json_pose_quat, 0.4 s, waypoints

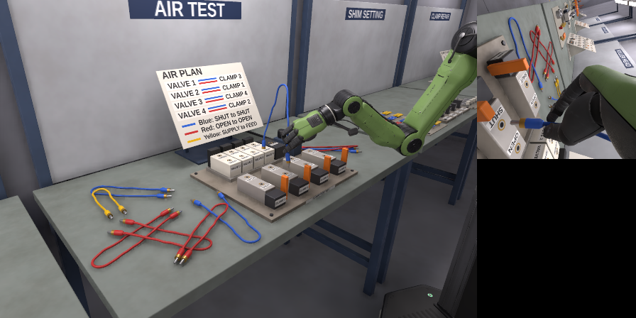R 626 -244 996, 43 -51 -74, 85 51 14, 0, tips 18 37 125, 21 56 126, 6 33 90, -10 40 107. Base. Camera 1030 623 1361, -25 -88 -39, -96 27 0
{"arm": {"position": [0.626, -0.244, 0.996], "rotation": [0.341, 0.480, 0.800, -0.116], "gripper": 0.000, "thumb": [0.018, 0.037, 0.125], "index": [0.021, 0.056, 0.126], "middle": [0.006, 0.033, 0.090], "ring": [-0.010, 0.040, 0.107]}, "base": [0.000, 0.000, 0.000]}

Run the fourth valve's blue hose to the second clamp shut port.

{"arm": {"position": [0.626, -0.244, 0.994], "rotation": [0.356, 0.469, 0.800, -0.119], "thumb": [0.017, 0.041, 0.124], "index": [0.021, 0.054, 0.126], "middle": [0.006, 0.033, 0.091], "ring": [-0.009, 0.037, 0.104]}}
